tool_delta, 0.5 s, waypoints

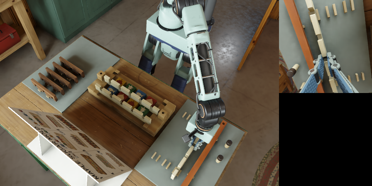R 228 943 401, 0 100 0, -80 0 60, 11. Base. Camera 999, 1 82 57, 100 -1 0

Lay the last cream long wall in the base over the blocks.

R488547441500500524495
